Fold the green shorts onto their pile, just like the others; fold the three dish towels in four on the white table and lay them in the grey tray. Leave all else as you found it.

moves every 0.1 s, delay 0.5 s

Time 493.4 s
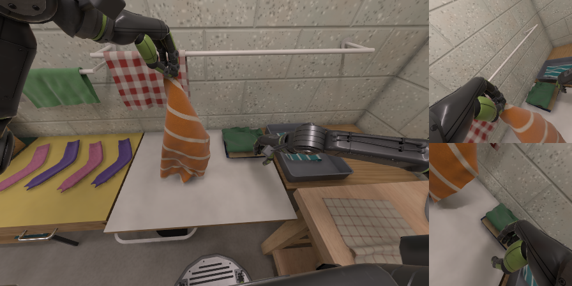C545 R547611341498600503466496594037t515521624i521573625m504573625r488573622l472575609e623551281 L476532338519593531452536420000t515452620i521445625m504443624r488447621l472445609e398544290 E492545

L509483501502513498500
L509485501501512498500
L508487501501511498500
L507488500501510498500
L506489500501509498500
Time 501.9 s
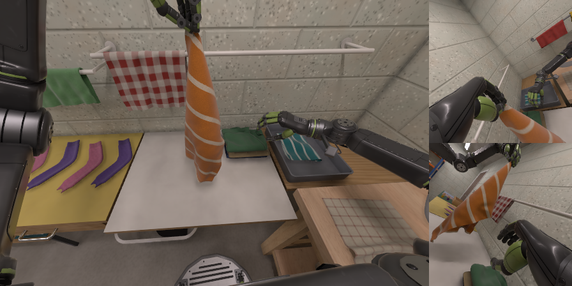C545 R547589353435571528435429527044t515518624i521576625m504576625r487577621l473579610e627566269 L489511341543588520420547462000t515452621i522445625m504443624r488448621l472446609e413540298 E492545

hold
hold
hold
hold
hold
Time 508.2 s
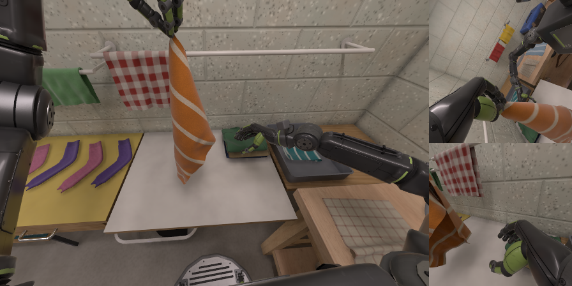C545 R527601349431572495478486597054t515512624i521581625m504581625r487582621l473584610e623568278 L479511335532592522408524532000t515452621i522445625m504443624r488448621l472446609e420531298 E492545

hold
hold
hold
hold
hold
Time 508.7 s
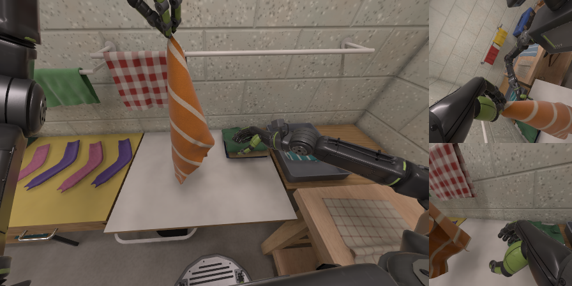C545 R524602348426567497491495599054t515512624i522582625m504582625r487582621l473584610e622570279 L478510334529593523410519539000t515452621i522445625m504443624r488448621l472446609e420528297 E492545

hold
hold
hold
hold
hold
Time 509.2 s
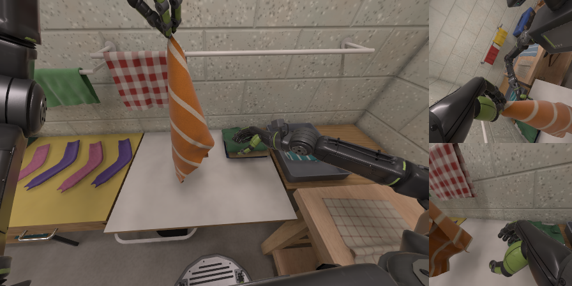C545 R524602349426567497491495599054t515512624i522582625m504582625r487582621l473584610e622570279 L478510334529593523410519539000t515452621i522445625m504443624r488448621l472446609e420528297 E492545

hold
hold
hold
hold
hold
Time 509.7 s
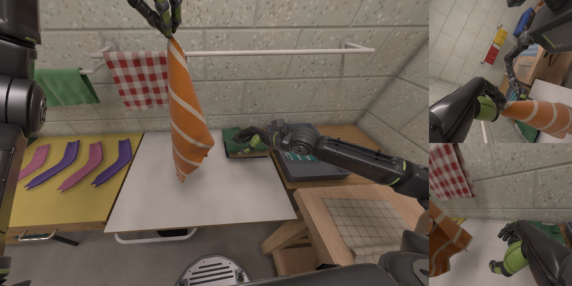C545 R524602349426567497491495599054t515512624i522582625m504582625r487582621l473584610e622570279 L478510334529593523410519539000t515452621i522445625m504443624r488448621l472446609e420528297 E492545

hold
hold
hold
hold
hold
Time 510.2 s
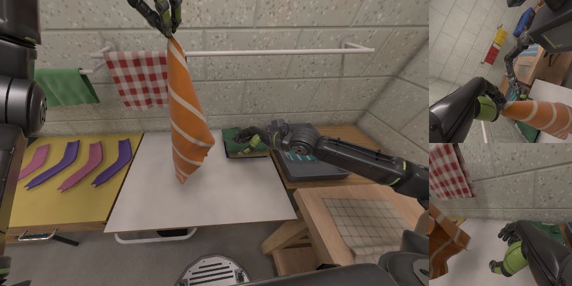C545 R524602349426567497491495599054t515512624i522582625m504582625r487582621l473584610e622570279 L478510334529593523410519539000t515452621i522445625m504443624r488448621l472446609e420528297 E492545

hold
hold
hold
hold
hold
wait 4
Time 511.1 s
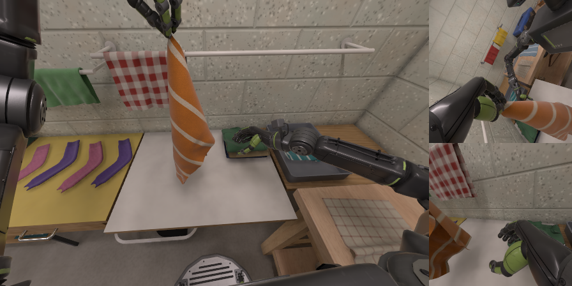C545 R524602349426567497491495599054t515512624i522582625m504582625r487582621l473584610e622570279 L478510334529593523410519539000t515452621i522445625m504443624r488448621l472446609e420528297 E492545

hold
hold
R495500494501502502500i499500500r500499500
R492500489501503504500t500501500l500499500
R490500487501504505500i500499500m500499500
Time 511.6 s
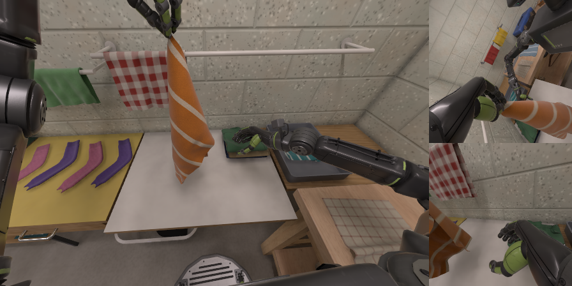C545 R524602349426567497491495599054t515512624i522582625m504582625r487582621l473584610e622570279 L478510334529593523410519539000t515452621i522445625m504443624r488448621l472446609e420528297 E492545

R489500487502505505500m500500501r500498500l500498500
R486501488502505505500t500506500i500497500m500499500
R485501489502505506500t500502500m500497500r500498500l500498500
R484502489502505506500t500506500i500497500m500498499
R483502491503505506500t500499500m500497500r500498500e491523500
R482502493503505506500t500504500i500498500m500499500r500499500
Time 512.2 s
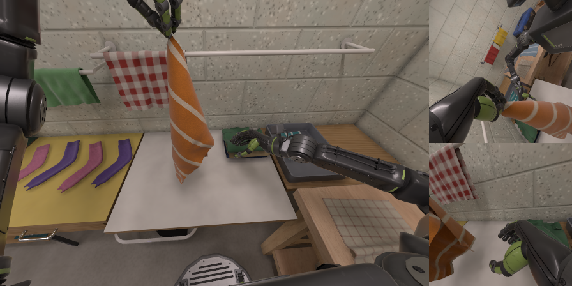C545 R521602346422563500495494600054t515513624i521581625m504582625r487582621l473583610e622572278 L478510334529593523410519539000t515452621i522445625m504443624r488448621l472446609e420528297 E492545

R481503494503505506500t500499500i500500501m500501500r500499500l500499500
R480504495503505506500i500499500m500499500r500499500
R479504497503505505500t500499500m500499500r500498500l500498500
R479506501503505505500m500498500
R479509503504505505500
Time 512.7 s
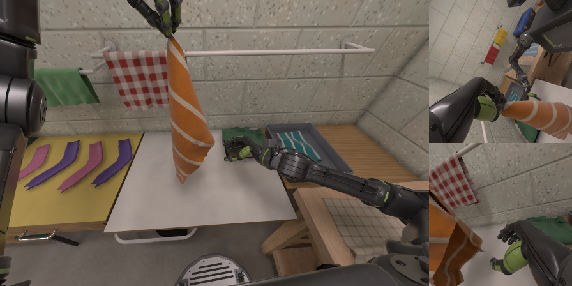C545 R512603341416553512507489599046t515517624i521578625m504578625r487579621l473581610e619583276 L478510334529593523410519539000t515452621i522445625m504443624r488448621l472446609e421527298 E492545

R479510504503504504500
R479508505502502502500
R481507504
R483507504e483509507
R485506503e485507506
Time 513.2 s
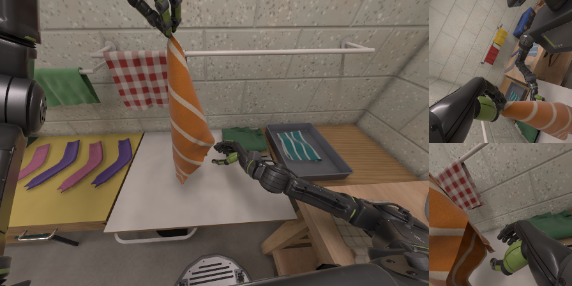C545 R502606341413543522517485597045t515517624i521576625m504577625r487577621l473579610e609600276 L478510334529593523410519539000t515452621i522445625m504443624r488448621l472446609e421527298 E492545

R486505503e486506505
R492503501e492504503
Re497501501
hold
hold
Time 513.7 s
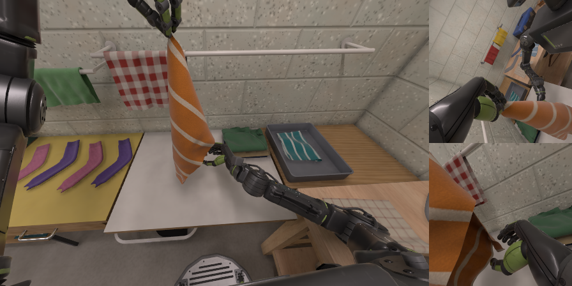C545 R492610344412540526520483596045t515517624i521576625m504577625r487577621l473579610e598611276 L478510334529593523410519539000t515452621i522445625m504443624r488448621l472446609e421527298 E492545

R500499499
hold
hold
hold
R501499499
hold
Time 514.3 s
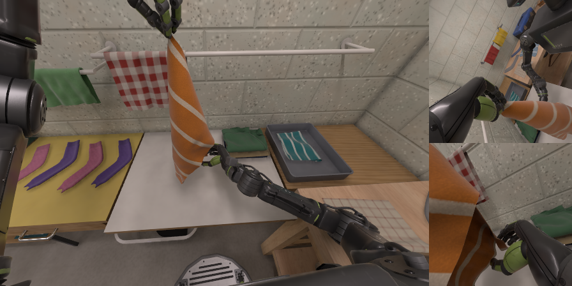C545 R489612344412540526520483596045t515517624i521576625m504577625r487577621l473579610e594613277 L478510334529593523410519539000t515452621i522445625m504443624r488448621l472446609e421528298 E492545

R500499499
hold
R499499500t500501500r500496500l500496500
R498500501t500508499i500496500m500498500
R497500501t500504500m500495500r500495500
R496500501t500504500i500496500r500495500l499497500
R497500501t500502500i500496500m500495500r500495500l499496500
Rt500503500i500496500m500495500l500496500
Rt500503500i500496500l500497500
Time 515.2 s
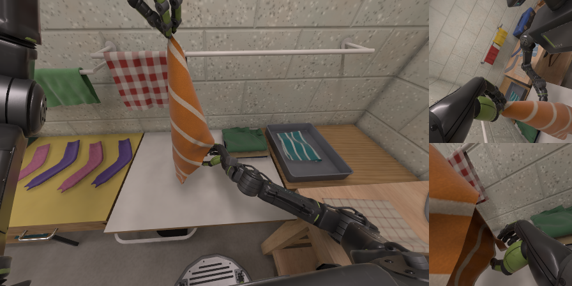C545 R489612345412540526520483596044t515518624i521576625m504577625r487575621l473577610e594613277 L478511334529593523410519539000t515452621i522445625m504443624r488448621l472446609e421528298 E492545

Rt500503500i500496500m500495500r500495500l500495500
Rt500503500i500496500m500495500l500495500
Rt500503500i500496500m500495500l500495500
Rt500503500i500496500
Rt500503500
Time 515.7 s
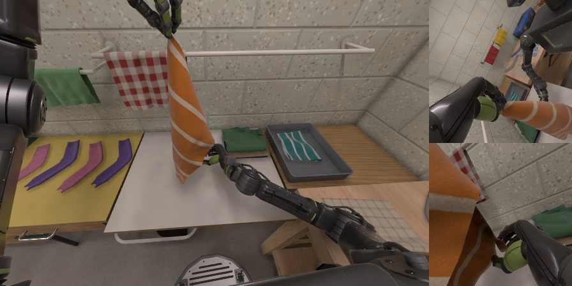C545 R488613346412540526520483596032t515524624i521570625m504570625r487568621l472572610e593613278 L478511334529593523410519539000t515452621i522445625m504443624r488448621l472446609e421528298 E492545

Rt500499500i500501500
Rt500505499i500498500m500498500r500494500l500495500
Rt500502500i500499500m499500500r500499500l500500499
Rt500506499i500497499m500499499r500496500l500496500
Rt500500501i500501500m500501500r500503500l500503500
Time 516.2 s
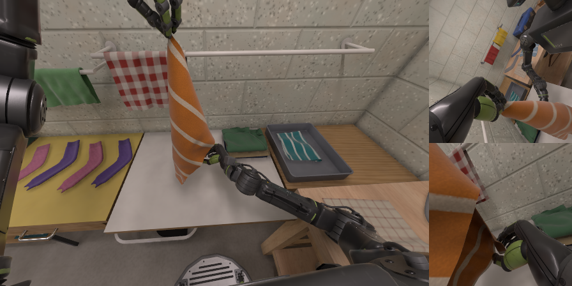C545 R488613346412540526520483596020t515528624i521563625m504563625r487563621l472565610e593613278 L478511334529593523410519539000t515452621i522445625m504443624r488448621l472446609e421528298 E492545

Rt500503500i500498500m500499500r500496500l500496500
Rt500502501i500498501m500497501r500498500l500498500
Rt500504500i500496500m500496500
Rt500503499i500498499m500499499r500497500l500497500
Rt501512497i500494498m500497499r500496500l500496500
Rt501517494i500492497m500496499
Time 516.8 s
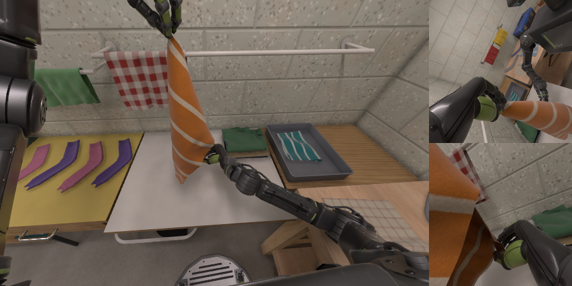C545 R488613346412540526520483596014t515533624i521561625m504562625r487560622l472562609e593613278 L478511334529593523410519539000t515452621i522445625m504443624r488448621l472446609e421528298 E492545

Rt501516494i499492498m500495499
Rt501514494i499492497r500499500l500499500
Ri499491497r500499500l500499500
Rm500498499
Rr500499500l500499500
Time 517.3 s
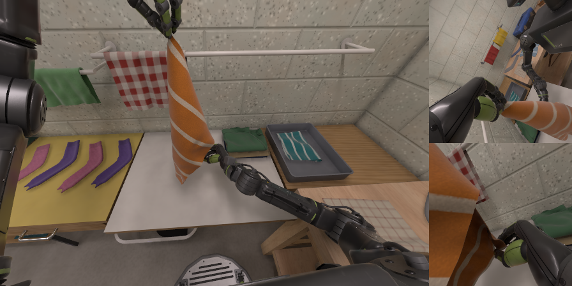C545 R488613346412540526520483596005t516538623i521557624m504559624r487556622l472558609e593613278 L478511334529593523410519539000t515452621i522445625m504443624r488448621l472446609e421528298 E492545

Rt502514495m500497499l500499500
Ri500490497
Rr500499500
Rt502514494l500499500
Ri499489496m501496499r500498500
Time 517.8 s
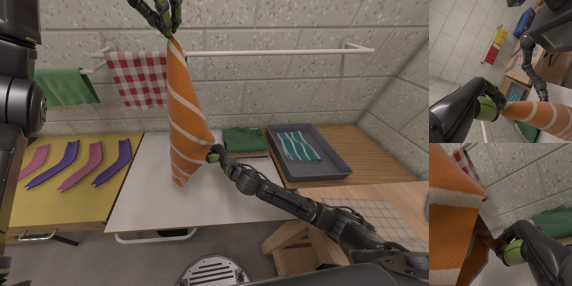C545 R488613346412540526520483596000t515542622i521557625m504555624r487553622l472555609e593613278 L478511334529593523410519539000t515452621i522445625m504443624r488448621l472446609e421528298 E492545

Rt502514494r500499500l500499500
Rl500499500
hold
hold
hold
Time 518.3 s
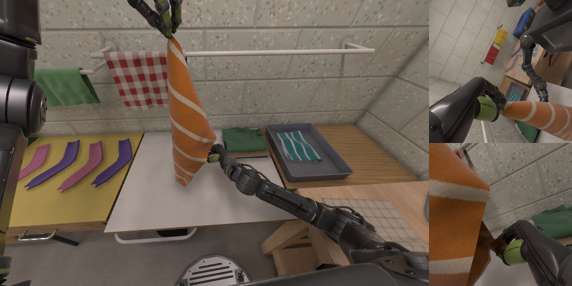C545 R488613346412540526520483596000t515543623i522557625m504555624r487552622l472554609e593613278 L478511334529593523410519539000t515452621i522445625m504443624r488448621l472446609e421528298 E492545

hold
hold
hold
hold
hold
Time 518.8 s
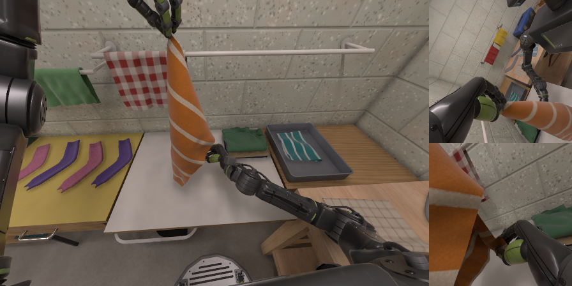C545 R488613346412540526520483596000t515543623i521557625m504554624r487551622l472553609e593613278 L478511334529593523410519539000t515452621i522445625m504443624r488448621l472446609e421528298 E492545

hold
hold
hold
hold
hold
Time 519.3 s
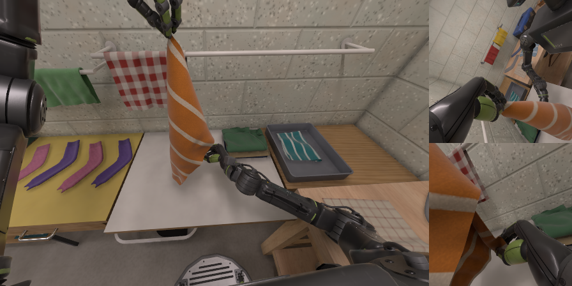C545 R488613346412540526520483596000t515543623i521557625m504554624r487551622l472553609e593613278 L478511334529593523410519539000t515452621i522445625m504443624r488448621l472446609e421528298 E492545

hold
hold
hold
hold
hold
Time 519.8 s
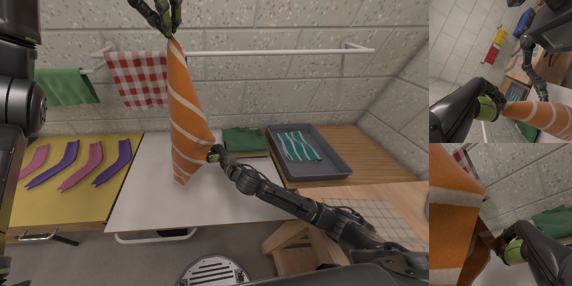C545 R488613346412540526520483596000t515543623i521557625m504554624r487551622l472553609e593613278 L478511334529593523410519539000t515452621i522445625m504443624r488448621l472446609e421528298 E492545

R506495502500500498500 L493501498
R514491505499499495500 L487503497499499500500e488503496
R518488506499499493500 L483504497498498500500e484502494
R518488506499499492500 L482504496497497500500e484503494
R519487506499499492500 L482505496497497499500
R520485506499499491500 L481506497497497500500
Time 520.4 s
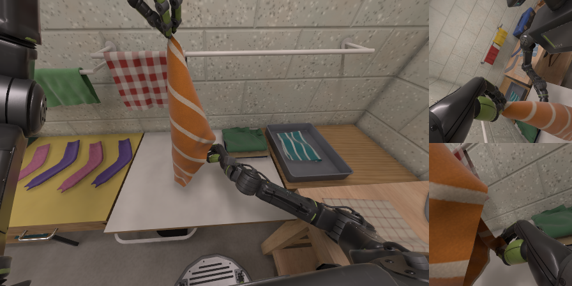C545 R488613346412541525520483596000t515543623i521557625m504554624r487551622l472553609e593613278 L478511334529593523410519539000t515452621i522445625m504443624r488448621l472446609e421528298 E492545

R520485506498499491500 L480507498497498500500
R519484506498498490500 L479508499497497500500e484505493
R518484504499498490500i499489496 L478510499496497500500e481504490
R517482502499499490500 L477511498496497500500
R516482501499499489500t503515494 L477513499496496499500
